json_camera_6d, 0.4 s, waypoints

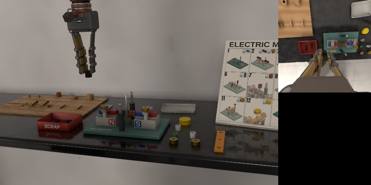R -170 -84 1000, 6 96 26, 95 2 -31, 19. Camera 376, -5 -97 -26
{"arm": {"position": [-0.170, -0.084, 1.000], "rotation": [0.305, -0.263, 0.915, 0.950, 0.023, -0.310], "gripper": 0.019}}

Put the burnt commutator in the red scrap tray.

{"arm": {"position": [-0.248, -0.043, 1.030], "rotation": [0.302, -0.261, 0.917, 0.952, 0.031, -0.305], "gripper": 0.016}}
